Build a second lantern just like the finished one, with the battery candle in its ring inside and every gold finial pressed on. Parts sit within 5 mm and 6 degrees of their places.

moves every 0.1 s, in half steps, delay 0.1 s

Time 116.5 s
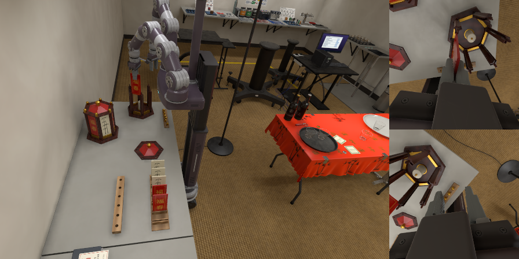C539 R441695665500600500556500583040e455573643 L415693612500600500519501598007e451593570

L502540498
L500564500
L500580500
L502590498
L501590496
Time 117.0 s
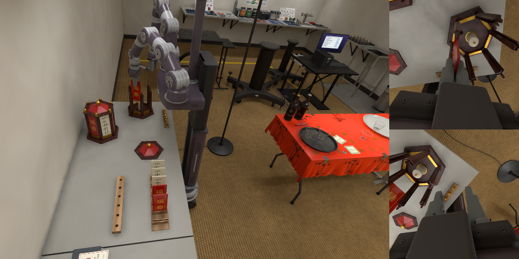C539 R440695665500600500556500583040e455573643 L415711612500600499519501598007e447605574

L501586496
L502580498
L502564498
L502544498
L502528498
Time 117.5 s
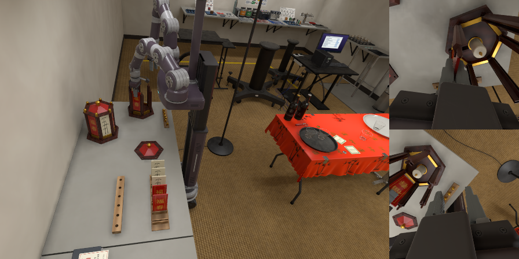C539 R440695665500600500556500583040e455573643 L415731612500600499519501598007e444620578

L502520498500500502518
L502510498
hold
hold
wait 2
L502480498
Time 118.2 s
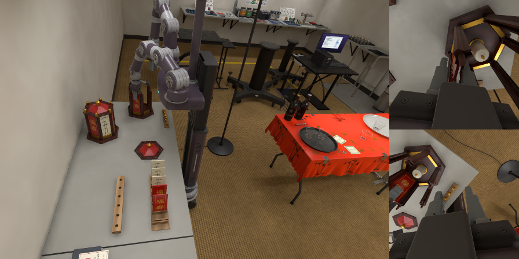C539 R441695665500600500556500583040e455573643 L415734612499600499519501598025e444622578

L502458498
L502438498
L501426494
L502426481
L504440460500498498500
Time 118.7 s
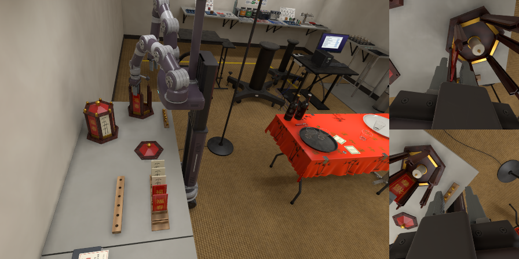C539 R441695665500600500556500583040e455573643 L415720611499600500519500598025e446608574

L508464425
L509486392500496498500
Re500500500 L512500375e482454449
L517506368500496498500
L520510365498494500500
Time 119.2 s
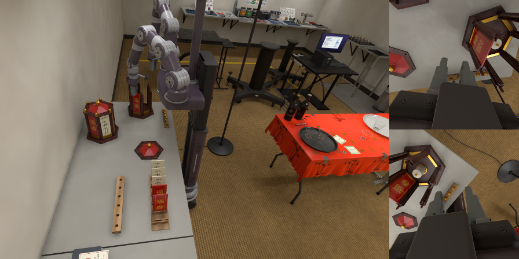C539 R441695665500600500556500583040e455573643 L417713586500600501517499599025e443594561

L523512367498492500500
L525510369498492498500
L527510368498494498500
L531510367498494500500
L531510367496492501500
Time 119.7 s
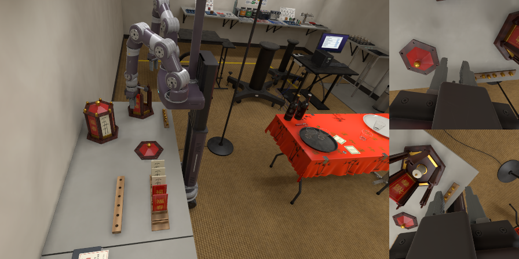C539 R440695665500600500556500583040e455573643 L424716551500600501511499599025e438591541

L535510369498492500500
L539510368500492500500
L540510372500492498500
L537508370498492498500
L542508371496492501500
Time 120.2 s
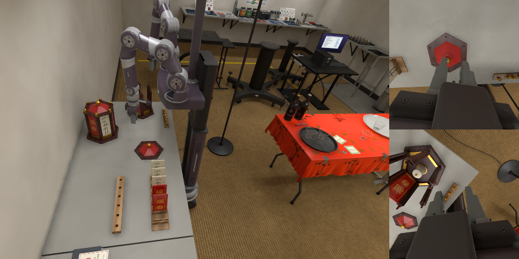C539 R440695665500600500556500583040e455573643 L433719517501600501503499600025e436592512

L546510373496490501500
L546510375496492501500
L549510376496492499500
L549508378496492499500
L551508378498492498500
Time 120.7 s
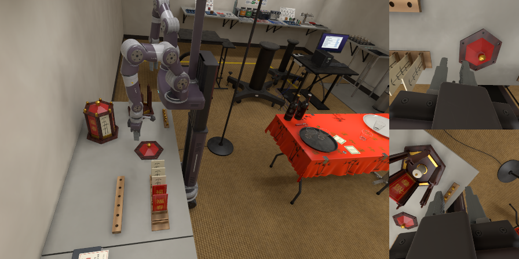C539 R440695665500600500556500583040e455573643 L446722483500600501496499600025e449594480

L554510379498492498500
L554510383498492498500
L550510394498492500500
L550508400498494500500
L553506398498494500500
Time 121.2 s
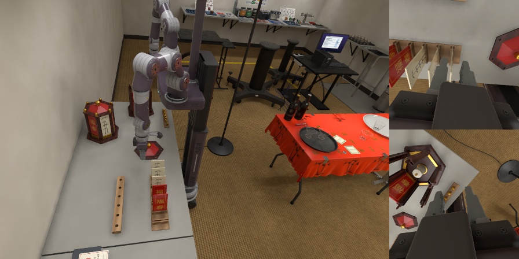C539 R441695665500600500556500583040e455573643 L460724452500600501489499599025e466598461

L560506390498494500500
L566508383498494498500
L569510386498494498500
L570510390498494498500
L567510397
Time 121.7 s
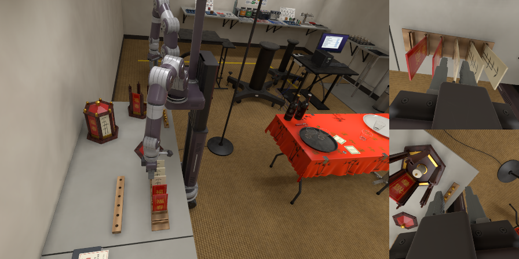C539 R441695665500600500556500583040e455573643 L476727423499600501484499599025e482607450

L557512415498496498500
L542516443
L524514469
L510506488
hold
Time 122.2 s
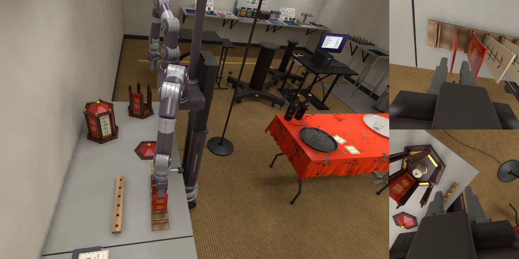C539 R441695664500600500556500583040e455573643 L487731406500600501482499598025e489615445

hold
hold
hold
hold
L496500503
hold
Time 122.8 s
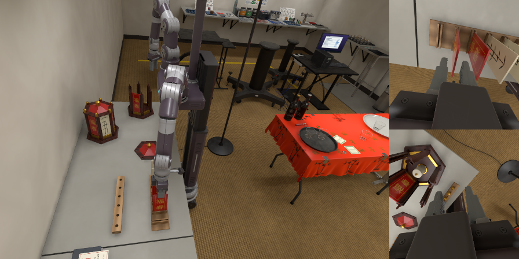C539 R441695665500600500556500583040e455573643 L487731406500600500482500598025e489615445

hold
hold
L500510502
L500526502
L498540502
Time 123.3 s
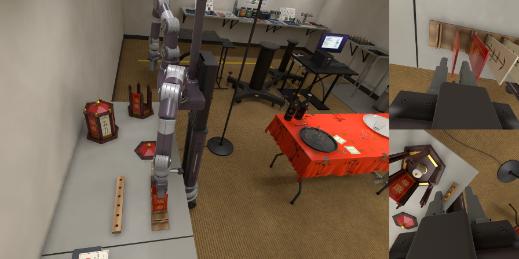C539 R441695665500600500556500583040e455573643 L487733406500600500482500598025e489618444

L498548502
L500542502
L500528502
L500512502
hold
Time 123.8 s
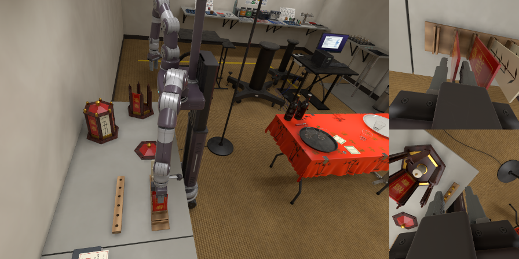C539 R441695665500600500556500583040e455573643 L487743406500600500482500598025e488626443

hold
L500498502500500500474
hold
hold
hold
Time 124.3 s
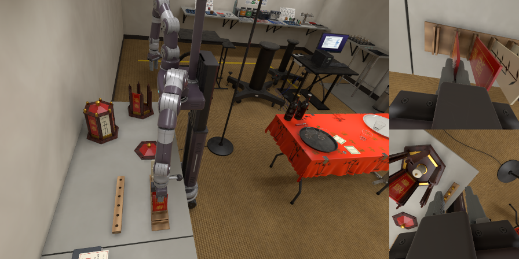C539 R441695665500600500556500583040e455573643 L487743406500600500482500598008e489626443

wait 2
L498480502
L498458502
L500436502
L501416504
L498394509
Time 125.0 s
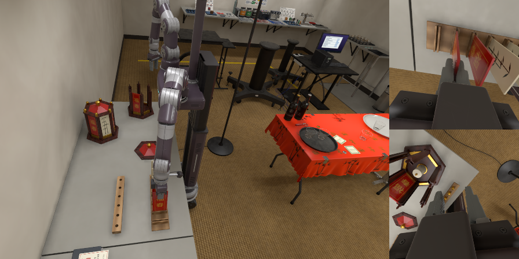C539 R441695664500600500556500583040e455573643 L487733406500600500482500598007e489614445

L495376515502502500500
L492372520
L491380524502502500500
L485406536502504500500
L478438551502508500500
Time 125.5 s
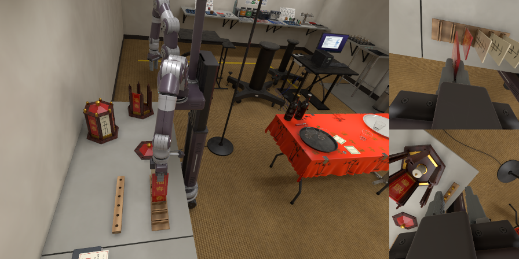C539 R441695665500600500556500583040e455573643 L485702411500600499483501599007e487589458

L463468579502512500500
L449488604502516500500
L443496615502522502500
L440498620502524502500
L438498620502526500500
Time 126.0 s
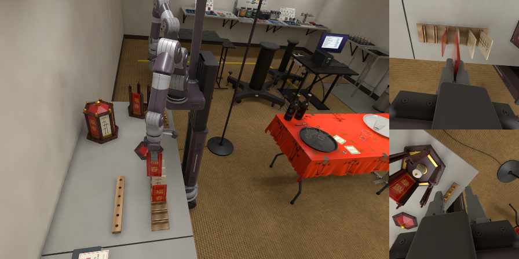C539 R441695665500600500556500583040e455573643 L472696435501600499498501600007e480578473

L438498618502526500500
L438500618502528502500
L437500616502530502500
L438500618504532501500
L438500618504532501500
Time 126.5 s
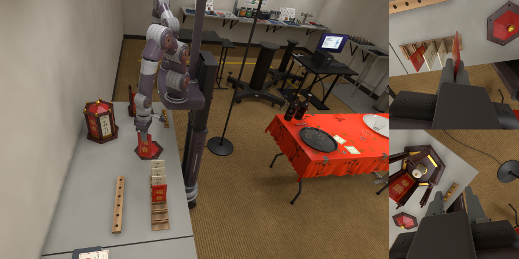C539 R441695665500600500556500583040e455573643 L454695470502600499527501596007e468572489

L440500618503530504500
L440500620504532501500
L443500621504532501500
L445500623504532501500
L447500623504530501500
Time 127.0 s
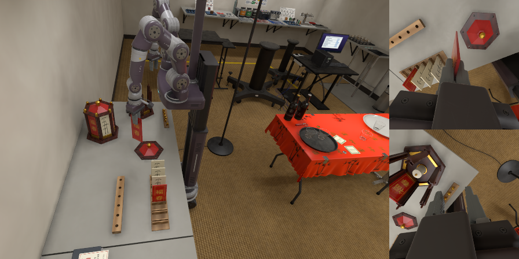C539 R441695665500600500556500583040e455573643 L439696499501600498551501586007e458572509

L449498624504528501500
L455498625504528501500
L460500628504528501500
L466500629504524501500
L470500628504522501500
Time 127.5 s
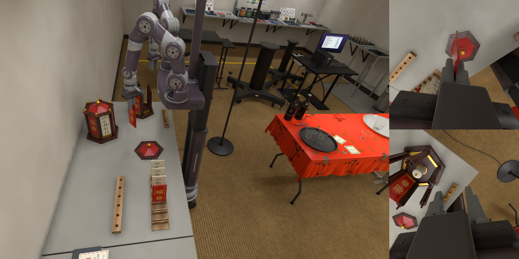C539 R440695665500600500556500583040e455573643 L426696532501600498572501570007e452574530

L480500624504520499500
L486498613504516499500
L493498587504512501500
L497498556504508501500
L499500527
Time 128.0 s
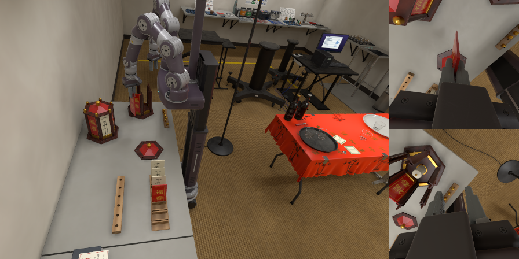C539 R440695665500600500556500583040e455573643 L422696561500600499581501559007e451578544

L501500506
hold
L502498500
B499499500
B494493500
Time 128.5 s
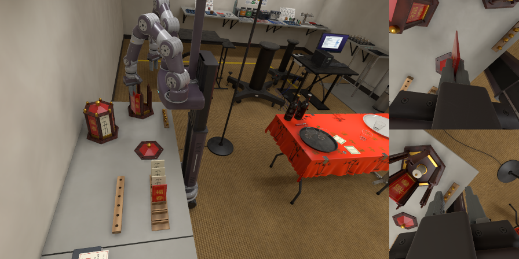C539 R441695665500600500556500583040e455573643 L421696563500600500582500558007e452578545

B485483499
B475473498
B468465498
B465461498
B465462498
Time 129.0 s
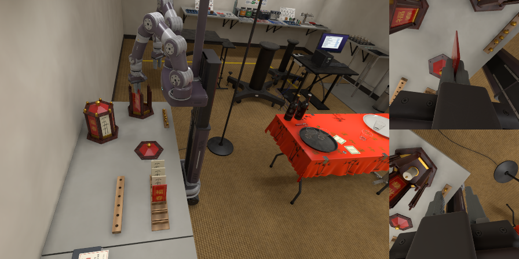C539 R450695680500600500556500583040e466573661 L431696578500600500582500557007e462578563

B471468499
B480477499
B490489499
hold
hold
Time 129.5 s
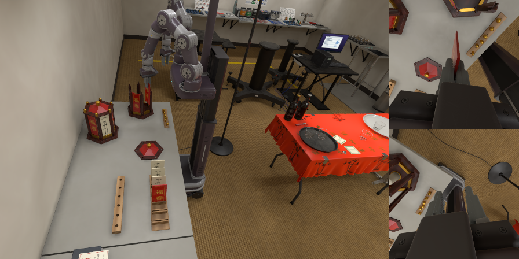C539 R460695696500600500557500582040e473573672 L440696594500600499582500557007e469578574

hold
hold
hold
hold
hold
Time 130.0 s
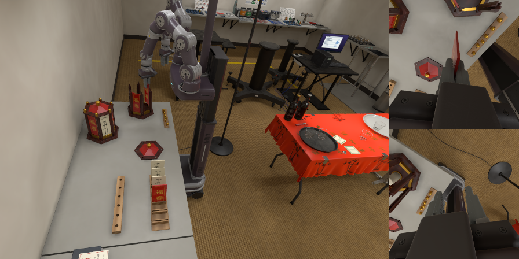C539 R459695695500600500557500582040e473573673 L439696593500600499582500557007e469578574

hold
hold
L505482515500502500500
L508462541500506500500
L509440567500512500500
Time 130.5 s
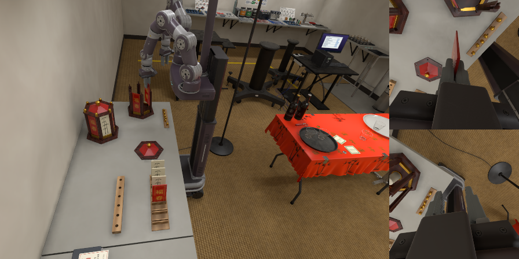C539 R459695695500600500557500582040e473573673 L440693595500600499583500556007e472576575

L505428589502518500500
L497444607502522500500
L488470615502524498500
L484492613502524500500
L485506601502520502500
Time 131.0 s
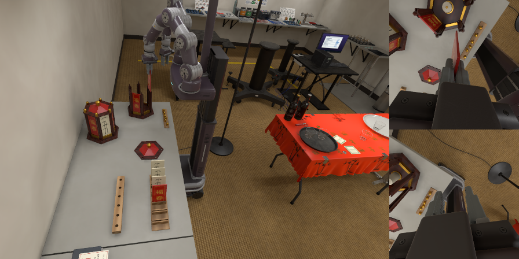C539 R460695695500600500557500582040e473573673 L439681622501600499592500540007e474579587

L491516569502512502500
L497518537502506500500
L500510512
hold
L502498498
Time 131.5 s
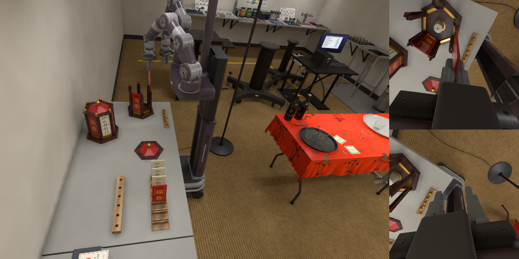C539 R459695695500600500557500582040e473573672 L436684636500600499595500532007e472585593

hold
hold
hold
hold
L503500495
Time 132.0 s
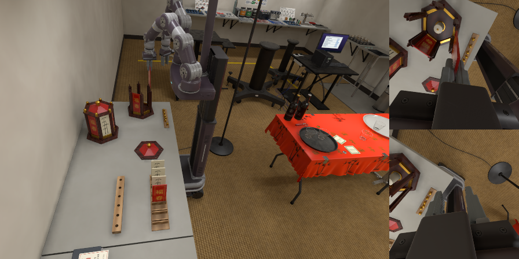C539 R459695695500600500557500582040e473573672 L436684636500600499595500532007e472585594

hold
hold
hold
L500506502500502500500
L498514502498502500500
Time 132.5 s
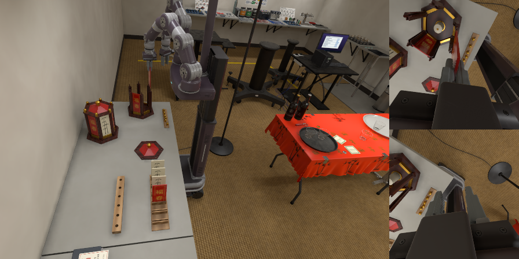C539 R459695695500600500557500582040e473573672 L437684636500600499595500532007e472585594

L500522500
L502526500
L502522498
L502514498
L502510498
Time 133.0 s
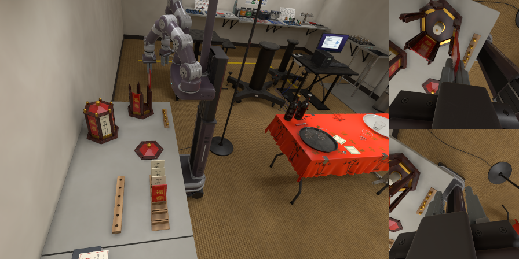C539 R459695695500600500557500582040e473573672 L436691636500600498595500531007e470589596

L502508498
hold
L502500498
hold
hold
L502518498
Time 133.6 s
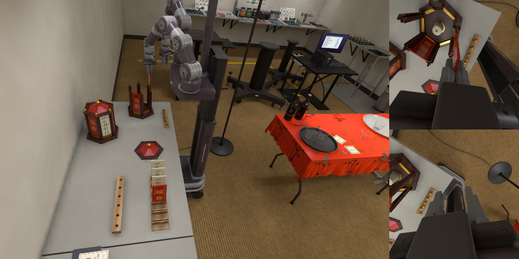C539 R459695695500600500557500582040e473573672 L436692636500600498595500531007e470589596

L502540498
L500564498
L500580498
L502588498
L502590498
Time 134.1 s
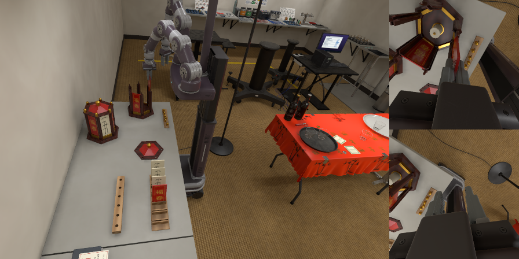C539 R459695695500600500557500582040e473573672 L436708636501600498595500531007e466601601

L502588498
L502582498
L502562498
L502544498
L502530498
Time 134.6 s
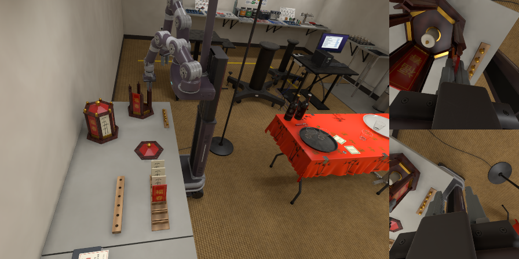C539 R459695695500600500557500582040e473573672 L436729636501600498595500531007e463616605

L502520498500500500518
L502510498
hold
hold
hold
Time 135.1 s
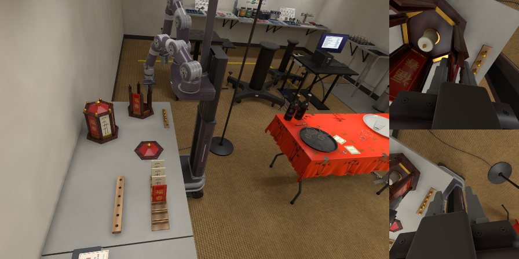C539 R459695695500600500557500582040e473573672 L436733636501600498595500531025e462619606

hold
L502482498
L502462498
L502442498
L503430495
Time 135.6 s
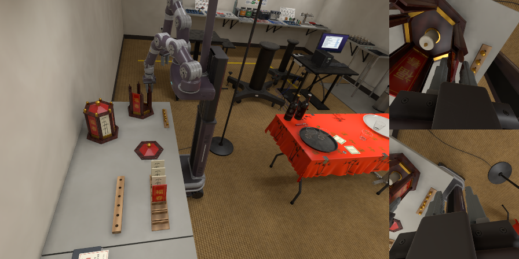C539 R459695695500600500557500582040e473573672 L436726636501600498595500531025e463613605

L505428485
L508436468500498500500
L514458438500492500500
L520480406500488500500
L525494387500486498500
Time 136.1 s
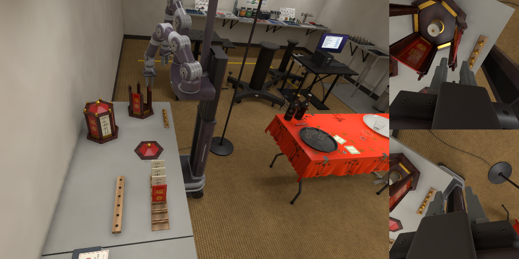C539 R459695695500600500557500582040e473573672 L439713626500600499594500535025e466597596

L526500376500482498500
L528504374498480500500
L528508376498480500500
L528510376498478498500
L526510376498476498500
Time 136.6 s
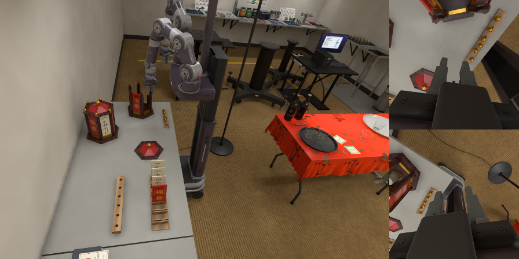C539 R459695695500600500557500582040e473573673 L446714591501600500585499552025e463590580

L528510374498476500500
L528510374500474500500
L528510374500472500500
Re500500498 L528508374500472498500e478506400
L524506375498472500500
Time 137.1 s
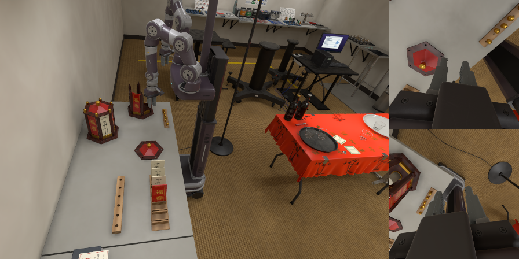C539 R459695695500600500557500582040e473573673 L453717561501600501572499570025e456590556

L526508375498472500500
L530510376498472500500
L528510376496470501500
L528510376496470501500
L528510376496470499500
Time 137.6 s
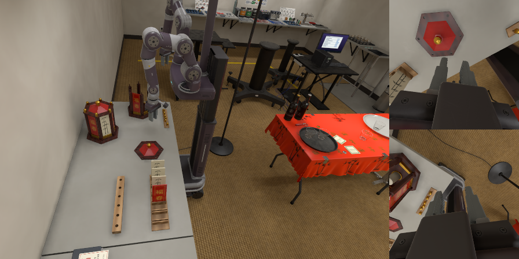C539 R459695695500600500557500582040e473573673 L460719527500600502551498586025e460592522

L528508376496472499500
L526508376496472501500
L527510378498470500500
L527510380498472500500
L527510378498472502500
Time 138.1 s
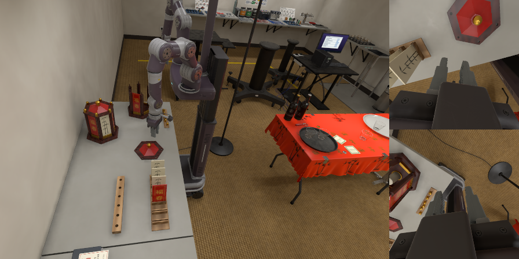C539 R459695695500600500557500582040e473573673 L468722494501600501526499596025e475596499

L528510376498472500500
L530510374498474498500
L530508374498476498500
L530508374498478500500
L528508376498478500500
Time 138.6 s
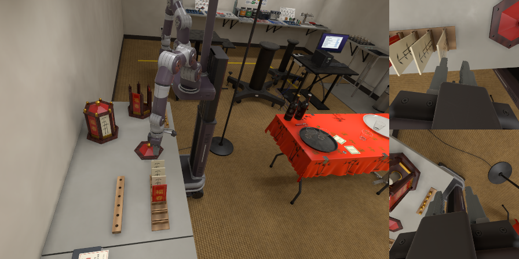C539 R459695694500600500557500582040e473573673 L475725461500600501503499600025e486604484

L528508376496480499500
L529508378496482499500
L526510385498484498500
L524512397498486500500
L517514423498490500500
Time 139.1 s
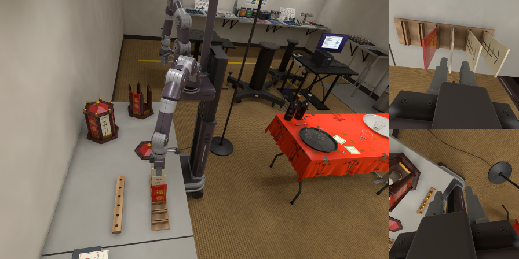C539 R460695694500600500557500582040e473573673 L482728429500600501486499599025e493621473

L511516451
L506510476496498499500
hold
hold
hold
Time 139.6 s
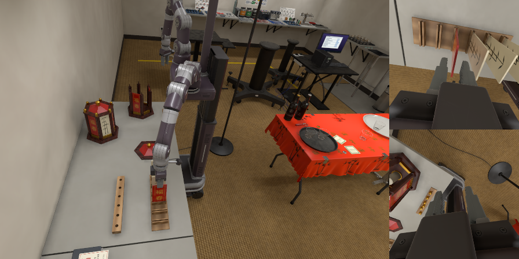C539 R459695694500600500557500582040e473573673 L484730420500600500483500598025e495628472

hold
hold
L500498502
hold
hold
L500510502
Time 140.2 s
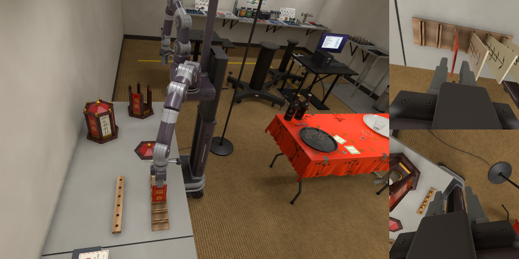C539 R459695694500600500557500582040e473573673 L484731420500600500483500598025e494627472

L500526502500498500500
L500542502
L500548502
L500542502
L500528502
